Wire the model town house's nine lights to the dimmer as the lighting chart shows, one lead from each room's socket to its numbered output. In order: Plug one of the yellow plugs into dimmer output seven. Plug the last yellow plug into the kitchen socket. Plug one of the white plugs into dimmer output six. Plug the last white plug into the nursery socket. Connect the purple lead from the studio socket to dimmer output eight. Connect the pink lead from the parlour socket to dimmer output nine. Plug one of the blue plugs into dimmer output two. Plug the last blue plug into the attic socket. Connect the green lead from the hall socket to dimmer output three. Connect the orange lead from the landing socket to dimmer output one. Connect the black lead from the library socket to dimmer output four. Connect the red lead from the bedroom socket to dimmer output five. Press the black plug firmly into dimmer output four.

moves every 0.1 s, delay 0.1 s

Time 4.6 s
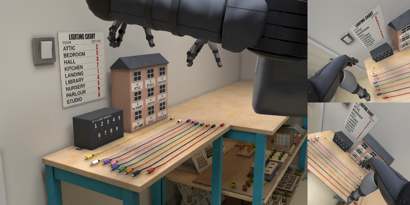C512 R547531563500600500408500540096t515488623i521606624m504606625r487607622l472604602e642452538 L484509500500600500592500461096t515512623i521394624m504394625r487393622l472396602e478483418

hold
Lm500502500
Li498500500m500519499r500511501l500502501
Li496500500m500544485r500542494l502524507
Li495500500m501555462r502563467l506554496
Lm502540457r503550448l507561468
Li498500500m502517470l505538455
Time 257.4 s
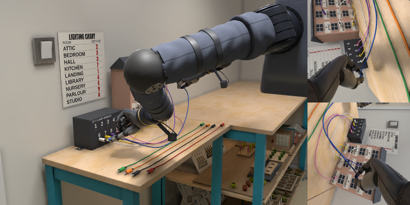C512 R529558601465557574409500458000t515536624i516559625m506544566r490542559l479541554e621496626 L465587516418557500504505400001t516465624i516443626m507456566r490458558l478459553e495520423

R482488493500487500500 L497496513502514500500i501506498
R481488493499488500500e497487498 L498496514502514500500
R481488492499489500500t501506498i501493498 L499495513501513499500
R481491491500489500500 L499495513501513499500
R479495489500490500500 L498496512502513500500
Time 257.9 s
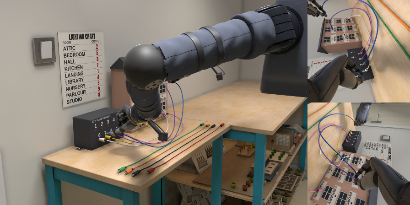C512 R518551596449558564422500438000t515536625i516559626m506544566r490542559l479541554e620489625 L464585525421557522478507403001t515465624i516443626m507456566r490458559l478459553e495518421

R475500489500490500500 L498497512502512500500
R472503488500490500500 L498497512501511499500
R473505488499491500500 L496498511501510499500
R475506489499493501500e478501493 L495498509501508500500
R479505491500494501500t501507498i501492497 L496500507500506500500
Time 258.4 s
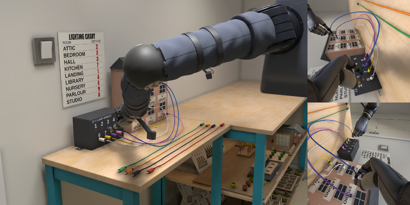C512 R504551590438558553435500424000t515536625i516558626m506544566r490542559l479541554e610488622 L463583532429557540457510410001t515465624i516443626m507456566r490458559l478459553e495519421

R482503494500494500500t501506499i500494498 L495501507500505500500
R485502497500495500500 L495503507501504500500
R488501499500497500500t501506498 L494504506501504500500
R489501500500497500500 L495504506500503500500
R490501501 L496503506500502500500
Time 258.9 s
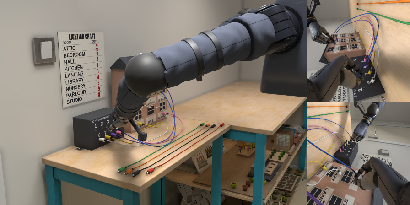C512 R494553587433558547442500418000t515536625i516558626m506545566r490542559l479541554e601488619 L460584536433557548449511415001t515465624i516443626m507456566r490458559l478459553e496524423

R493501501500498500500 L497502505500502500500
R496501500 L497502502
hold
hold
hold
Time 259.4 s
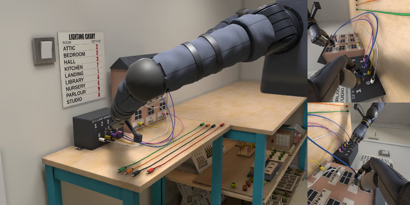C512 R490553587432558545445500417000t516536624i516558626m506545566r490542559l479541554e599488618 L459586538434557549446510416001t515465624i516443626m507456566r490458559l478459553e496526425

hold
R499500501 L499500501
R497499502 L497501502
R497499501 L496500503
R497498500 L497500502
hold
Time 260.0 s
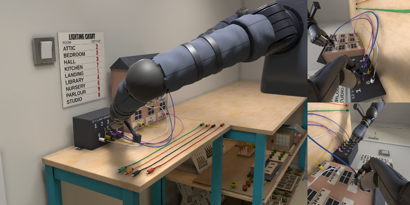C512 R489553587432558545445500417000t516536624i516558626m506545566r490542559l479541554e598488618 L458586539434557549446510416001t515465624i516443626m507456566r490458559l478459553e496526426

R500499500
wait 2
R500500501t500507498i501493498 L501499500t501494499i501507498
Rt500508498i501492497r500500499 Lt501493498i501508497r500500499
R500500501m500500499l500500499 L500498500m500500499l501500499
R499500501 L499499501t501492498r499499499
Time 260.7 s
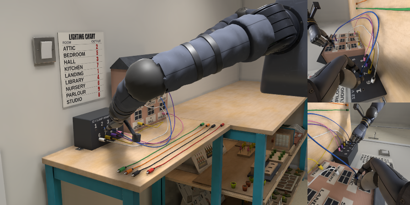C512 R489553587432558545445500417000t515536624i516558626m506545566r490542559l479541554e598488617 L458586539434557549446510416001t516465624i516443626m507456566r490458559l478459553e495526426

Rm500500498r500500499 Li501507498r499499499
R498501500 L499500501
L498500502
R498499501 L498499502
R498499502 L498499502
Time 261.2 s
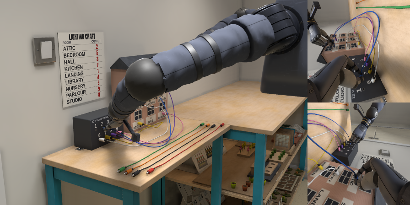C512 R488553587432558545445500417000t515536625i516557625m506545565r490542558l479541553e597488617 L457586540434557549446510416000t516465624i516443626m507456566r490458558l479459553e495526427

R497500503t501509497i501492498r500501499l500501499 L497500502
R496501503t501511496i502491497m500500499 L496500503
R496501503t501512496i502489496r499501498l500501499 L496500503t500491497i502510497m500500498r500500499l500499499
R496501504t500513496i502487496 L495500503t500490497i502511496r500499498
R495501505t500515495i502486495m500500499l500500499 L494501503t499488496i502513495m500499498
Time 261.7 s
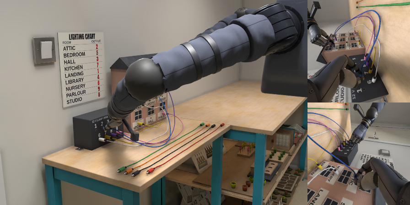C512 R487553588432558545445500416000t516537624i516557625m506545564r490543557l478542552e597488617 L456585540434557549446510416000t517464624i516443626m507456565r490458558l479459552e495526428

Rt500516494i502485494 Lt499487496i502515495
Lt498485495i502515494l500500499
L495500502500500500500i503516494
R497501504
hold
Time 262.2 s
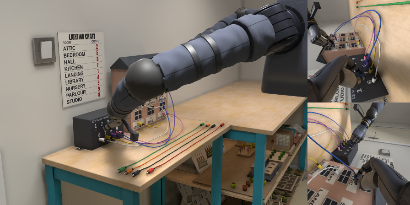C512 R487553588432558545445500416000t516537624i516557625m506545563r489543556l478542551e596488617 L456585541435557550446511417000t517464624i516444626m507455563r490457556l478458551e495526429

hold
L496501503
R497501503t500508498i501492498 L497501501t499492497i500508497
R499500501t500499500i500499500 L499500500t500499500i499500500
R501500500t500498500i500501500 L500501499t500502500i500499500
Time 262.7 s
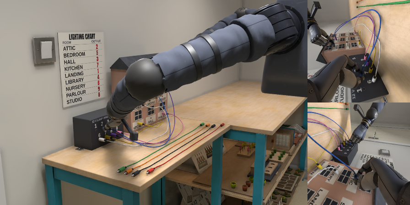C512 R487553588432558545445500416000t516537624i516557625m506545563r489543556l478542551e596488617 L456585540435557550446511417000t517464624i518443626m507455563r490457556l478458551e495526428

R501501500t500498500i500502500 L501501499t500503500i500498500
R502501499t500499500 L501501499t500503500i500498500
R502501498 L501502499i500498500
R502501498 L501502499t501500500
R501501499 Lt499499500i499498499m500501505r500502503l500501504
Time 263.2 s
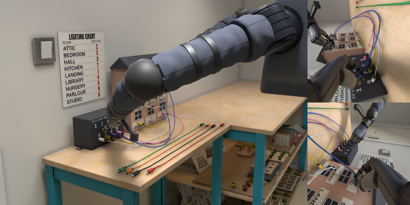C512 R487553588432558545445500417003t515534624i516560626m506545563r489543556l478542551e597488617 L456586540434557550446511416006t517468624i518440626m507455563r490457556l478458551e495527428

R501501500 Li498499499m500500506r500501503l500501503
L500500500t498500500m500500506r500502507l501502505
Lm500500503r500500504l500500503
Lm500500502r500500504l500499503
Lm500500502r500500502l500500502
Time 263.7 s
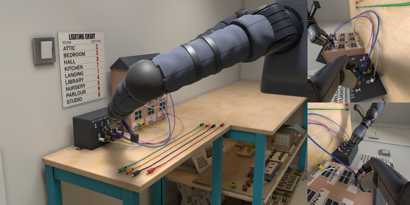C512 R488553587432558545445500417004t515534624i516560626m506545563r489543556l478542551e597488617 L456586540435557550446510416006t516467624i516439625m507455570r490459562l478460556e495527427

R500501500t500499500i499501500 Lr500500502
R500502500 L500499499m499500502
Lr500501501l501500501
Rt500499500m500500503r500498503l500499503 Lr500501501
R500500500i500501500m500500505r501497504 Lm500501501
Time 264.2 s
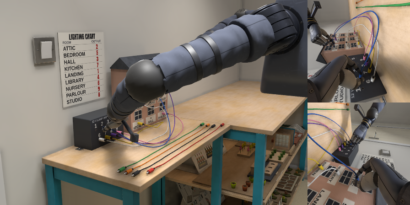C512 R488554588432558545445500417005t515533624i515560626m506545563r489543556l478542551e597489617 L456586540435557550446511416006t515468624i516439625m506455573r490459565l478460558e495527427

Rt500499500m500497506r500498507l501498506 Lr500500501l500501501
Ri500501500m500499506l501500503 L501500500m500501501
Rm500501504r500500504l500500503
Rm500501504l500500502
Rt500506500i501494500m500500503r500500503l501499503 Lt500495500i500504500
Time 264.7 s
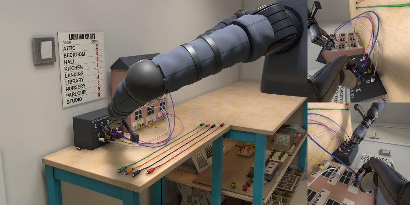C512 R488554588432558545445500417006t515532624i515562626m506544571r490540564l478540557e597489617 L456586540435557550446511416005t515468624i516439625m506456574r490460566l478461559e495527427

Rt500505500r500500502l501499502
Rt500505500i501493500m500500501 Lt500495500i500504500
Rt500503499i500496499 Lt500499499i500502499
Rt501507498i501492497m500500499r500500499l500500499 Lt500494498i501506498m500500499r500500499l500500499
Rt501512496i502488495m500500497r500500497l500500497 Lt501490496i502510496m500500497r500500497l501500497
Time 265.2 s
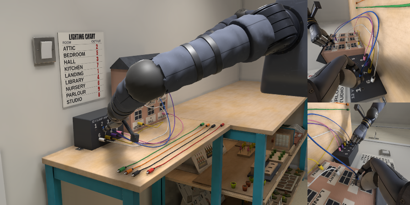C512 R488554587432558545445500417001t515535625i516558626m506543574r490540566l479539559e597489617 L456586539434557550446511416001t515465624i516441625m506456574r490460566l478461559e495527427

L500500500t501489497
Rm500500497r500500497l501500497 Lm500500497r500500497l501499497
Rm500500497r500500497l501501498 Li501509497m500500497r500500497l501499497
Rm500500497l501501498 Lm500500497
Rm500500497r500500497l500500498 Lm500500497r500500497l500500498
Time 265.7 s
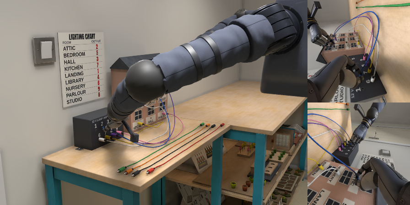C512 R488554588432558545445500417000t515536625i516557626m506544569r490540562l479540555e597489617 L456586539434557550446511416000t515464624i516442625m506456569r490460562l479460555e495527427

hold
Rm500500497r500501497l500500498 Lm500500497r500499497l500500498
hold
Rm500500497r500501498l500501498 Lm500500497r500499498l500499498
Rt502517494i503484494m500501498r500501499l500501499 Lt501485494i502515494m500499498r500499499l500499499
R499499501t502521492i503479491r500501499 L499499500t502480492i503519492m500499498r500499499
Rm500501499l500501499 Ll500499500
R499499500t502521491i500478490r499501499 L499498500i504520492r500499499
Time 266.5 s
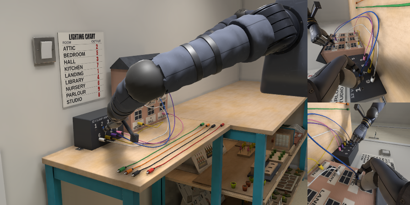C512 R487554588432558545445500417000t516537624i520557626m506544564r490542557l479541552e597489617 L456586539435557550446510417000t515463624i516442625m506455564r490458557l479459551e495527427

R497498500t502516493i496488494 L498498501
R497498500r500501499 L497499501
R496498501 L498500502
R495500501i495491495 L498501503
Rt499494502i491505503m500499511r500498510l501497509 L497501503t503480492l500500499
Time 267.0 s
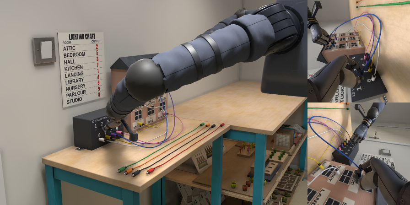C512 R487554588432558545445500417000t515542622i525546622m506545563r490543556l478542551e597489617 L455585539434557549446510416000t516463624i523443625m506455563r490457556l478458551e495526427

Rt500494502
Rt502500501i496502500
R497498502t502512497i500491496m499500500r499500500l500501500
R499498503t502520493i503484492m500500497r500500497l500500497 Lt504481493i496520491m500500499
Rt501521491i503483491l501500497 L498501503
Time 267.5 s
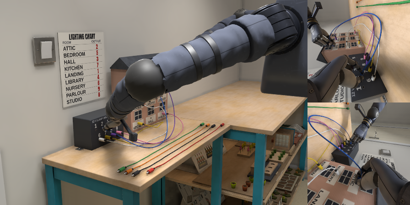C512 R486554588432558545445500417000t516539624i517551625m506544574r490541565l479539559e596489617 L455585539435557549446511416000t516462624i523443625m506455563r490457556l478458550e495526428

Ri503484492m500500497r500500497l501500497 L498501503
Rt501518492m500500497r500500497 Lt505480492
Rm500500497l500500498
Rm500500497r500501497l500500498
Rm500500497l500500498 L498501502t504486495i498516493
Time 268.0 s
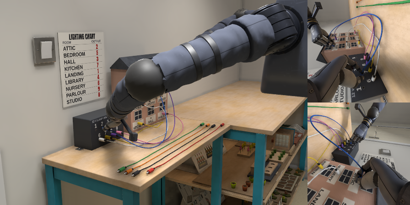C512 R486554589432558545445500417000t517542623i518549624m506544568r490540561l479539555e596489617 L455585540435557549446511416000t517463624i522443625m506455562r490457556l478458550e495526428

R499499500m500500497r500501497l500501498 L499501500501500501500t501496499i499504499
Rm500500497 L500502499502500503500t500501500i501499500
Rm500501498r500501498l500501499 L502503499503499505500t499502500i501498500
R500500499m500501498l500501499 L503504498504499506500t500502500i501498500
L504504499505499507500
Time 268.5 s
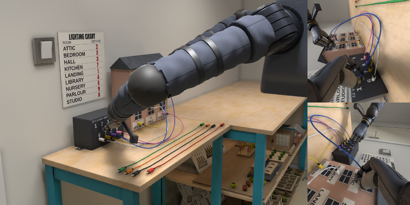C512 R486554589432558545445500417000t517542623i518549624m506544564r490542557l479540552e596489617 L456586540432553551446511416002t517465624i522441626m506455562r490457556l478458550e497530426

R501500499r499501499l500501499 L504503498505499508500t501502500i500499500m500500501
R502501499 L502502499505499508500t500501500i499500500
Rl500501500 L501501499505499508500m500501502r500501502l500501501
R502500498 L500502500505499508500t499501500i497499500m500501505l500501503
L500502499505499507500t499501500i497499500m500502507r500502506l501502506
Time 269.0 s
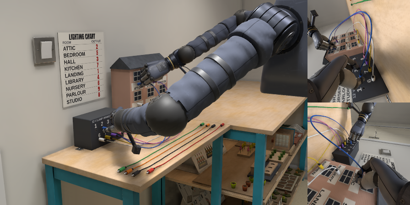C512 R487555588432558545445500417000t516543623i518549624m506545563r489543556l478542551e597490617 L457587539425538554446511416005t517467624i521440626m506455563r490458557l478459551e508547423

L500501498503499504500t498501500i496499500m500501507r500501504
Li497499500m500500506l500500502
Lr500500502l500500502
Li499500500
L501500500r500500502
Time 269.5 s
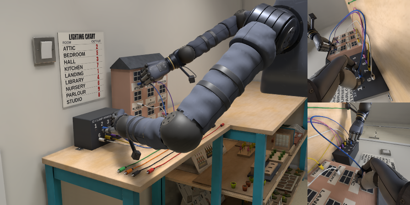C512 R487555588432558545445500417000t515543623i518548624m506545563r489543556l478542551e597490617 L456587539422531554446511416006t515468624i516438626m506457573r490459563l478461557e514555424

Lr500500502l500500502
Lr500500502
R500500499 Li499500500
R501501499 Lr500500501l501500501
R501501499t502514494i502488494
R501502499t501508497i500494497 Lm500500501
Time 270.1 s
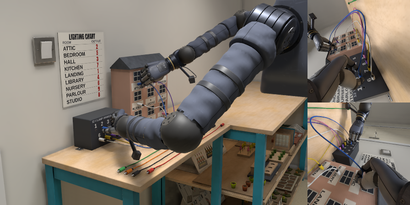C512 R487555588432558545445500417000t515543623i518548624m506545563r489543556l478542551e597490617 L456587539422531554446511416006t515468624i515438626m506457574r490460566l479461560e515555424

Rt501506498i500496499
R500501499
Ri501494498
Rt501507498
hold
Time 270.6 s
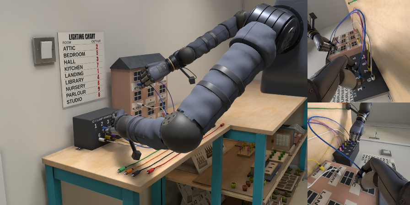C512 R487556587432558545445500417000t515542623i517549624m506545563r489543556l478542551e597491617 L456587539422531554446511416006t515468624i515438626m506457574r490460566l479461560e515555424

hold
R500501500 L500499501
R500502500
R500502500 L500499501
R500502500
R500502500
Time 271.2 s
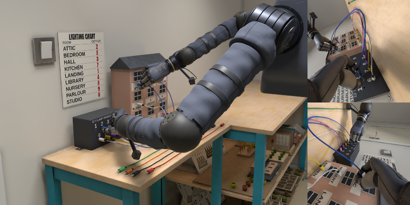C512 R487557587432558545445500417000t515542624i517549624m506545563r489543556l478542551e596491617 L456587539422531554446511416006t515468624i515438626m506457574r490460566l479461560e514554424

R501502500
hold
hold
R500500500
Rt501505498i501496498m500500501r500500501l500500501
Rt501498500i500504500m500498504r500500503l501498504
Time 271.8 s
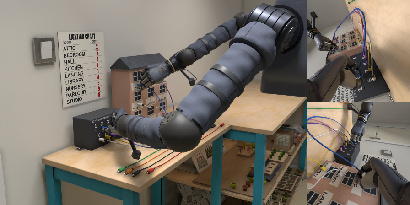C512 R487557587432558545445500417000t515542623i517549624m506545563r489543556l478542551e597492617 L456587539422531554446511416006t515468624i515438626m506457574r490460566l479461560e514554424

Rt500491501i498511501m500497507r501498507l501498506
Rt500489501i498512501m500499506r501498508l501498506
Rm500500504l500499504
Rm500500502r500499503l500499503
Rm500500502
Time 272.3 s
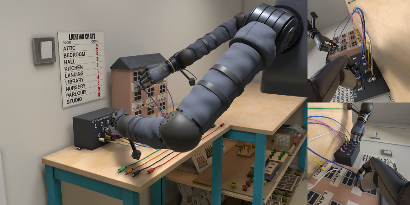C512 R487557587432558545445500417005t515532624i516561625m506543570r490541565l479539558e597492617 L456587539422531554446511416006t515468624i515438626m506457574r490460566l479461560e514554424

Rm500500502
R500499499500500501500m500500502
R501499499501500502500m500500502
R502499498502500503500m500501502
R502499498503500505500
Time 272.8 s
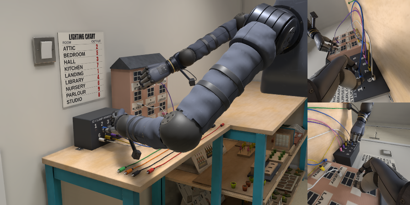C512 R487557587431557545445500417007t515531624i515563625m506543573r490540566l479539559e597494618 L456587539422531554446511416006t515468624i515438626m506457574r490460566l479461560e514554424

R502498498504500507500
R502498498505500507500
R501498498505500507500
R500499499505500507500
R501500500505500507500
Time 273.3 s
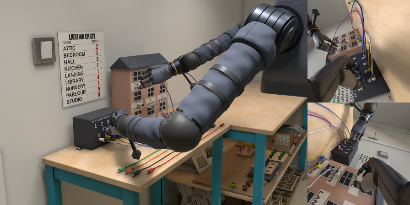C512 R488556586425544549445500417007t515531624i515563625m506544574r490540566l479539559e601503620 L456587539422531554446511416006t515468624i515438626m506457574r490460566l479461560e514554424

R501499500504500507500
R501499500504500507500
R501498500505500507500
R501499500504500506500
hold
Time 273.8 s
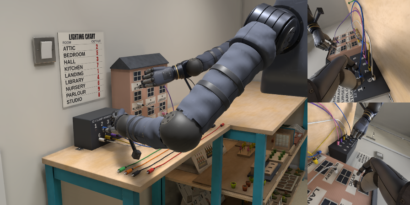C512 R488555586420530553445500417007t515531624i515563625m506544574r490540566l479539559e604513620 L456587539422531554446511416006t515468624i515438626m506457574r490460566l479461560e514554424

hold
hold
R500500500 Li500502500
Lt500495500i501506500
Li501507500
Li501507500
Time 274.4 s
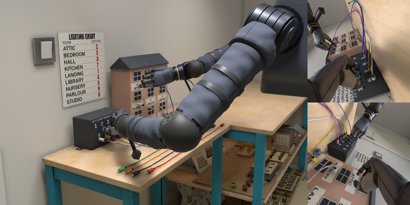C512 R488554586420527553445500417007t515531624i515563625m506544574r490540566l479539559e605515620 L456587539422531554446511416002t515466624i516441626m506457574r490460566l479461560e514554424

Lt500498499i500504498
Lt500494498i501508497m500500498r500500499l500500499
Lt501489496i502511495m500500497r500500497l500500497
Lt501488496m500500497
Li502511496m500500497r500500497l501500497
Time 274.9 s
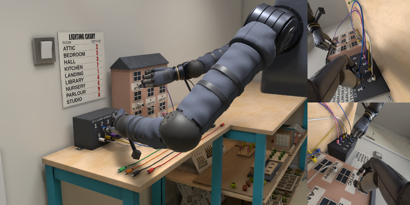C512 R488555587420527553445500417007t515531624i515563625m506544574r490540566l479539559e605515620 L456587539422531554446511416000t515465624i516443626m506456572r490459564l479461558e514554424

Lm500500497r500500497l501500498
Lm500500497l500500498
Lm500500497r500500497l500500498
hold
Lm500500497r499499497l500499498
hold
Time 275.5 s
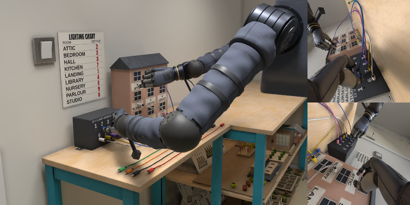C512 R488554587420527553445500417007t515531624i515563625m506544574r490540566l479539559e605514620 L456587539422531554446511416000t515465624i516443626m506456568r491460559l479461554e514554424

Lm500500497l500499498
Lt502484495i503517494r500499499
L500500500t502482494i503519493m500499498r500499499l500499499
L499499500r500499499l500499499
Li503519492m500499499r500499499
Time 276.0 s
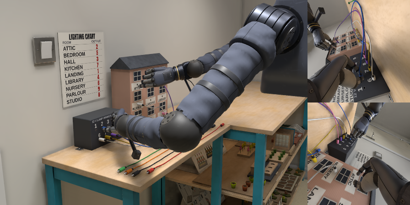C512 R488554586420527553445500417007t515531624i515563625m506544574r490540566l479539559e605514620 L456587539422531554446511416000t515464624i516443626m506456564r490458557l478459552e514554424

L498498501t503482493r500499499
L497499501
L496500501
L495501502
hold
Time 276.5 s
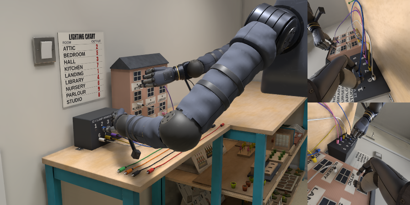C512 R488554586420527553445500417007t515531624i515563625m506544574r490540566l479539559e605514620 L456586540422531555446511417000t516465624i516444626m506455563r490457556l478458551e514554424

hold
L495500502t502479492i504520491
L494500503t502478491i504521490
L494499503i504522490
L493499503
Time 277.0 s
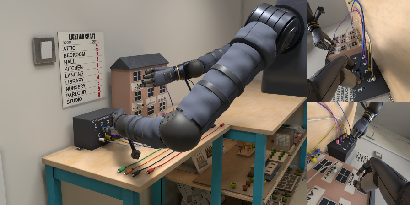C512 R488554586420527553445500417007t515531624i515563625m506544574r490540566l479539559e605515620 L456587540422531555446511417000t516464624i516444625m506455563r490457556l478458551e514554425

R499501501 L493499504
L493499504
L492499504
hold
hold
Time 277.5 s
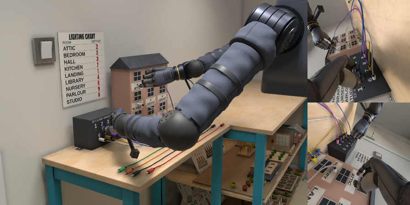C512 R488554586420527553445500417007t515531624i515563625m506544574r490540566l479539559e605514620 L455586541422531554446511417000t516464624i518444625m506455563r490457556l478458551e513554425

L497501501t502480493i502521491
L498501500t502482494i502519493
L500501499t502484494i501517493
L501501499t502485495
Lt502486495i499516493
